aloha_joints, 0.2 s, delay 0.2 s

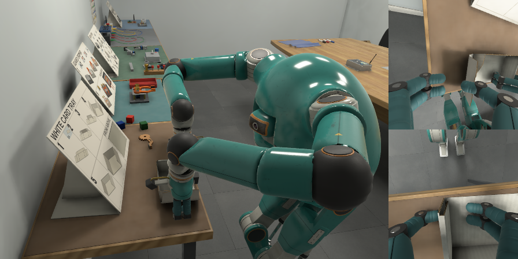R joints 97 45 -78 115 80 -82 4, 401 -42 0, 0 3 -100, 4 100 3, 41, tips 0 -29 130, 12 29 130, -12 29 130. L joints 100 84 -82 116 -73 60 -41, 450 195 76, 0 -35 -94, -2 -94 35, 25, tips 0 21 129, 12 -21 130, -12 -20 130. Torso joints 413. Base. Camera 540 810 629, -18 -86 -47, -98 20 2
[1.748, 1.463, -1.424, 2.031, -1.268, 1.056, -0.715, 0.20, 0.000, 0.021, 0.129, 0.012, -0.021, 0.130, -0.012, -0.020, 0.130, 1.697, 0.793, -1.365, 2.008, 1.395, -1.432, 0.062, 0.32, 0.000, -0.029, 0.130, 0.012, 0.029, 0.130, -0.012, 0.029, 0.130, 0.413, 0.000, 0.000, 0.000]

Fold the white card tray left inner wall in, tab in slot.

[1.716, 1.379, -1.434, 2.028, -1.311, 0.970, -0.656, 0.24, 0.000, 0.024, 0.130, 0.012, -0.023, 0.130, -0.012, -0.023, 0.130, 1.696, 0.774, -1.381, 1.987, 1.387, -1.440, 0.065, 0.40, 0.000, -0.029, 0.130, 0.012, 0.039, 0.135, -0.012, 0.037, 0.135, 0.411, 0.000, 0.000, 0.000]
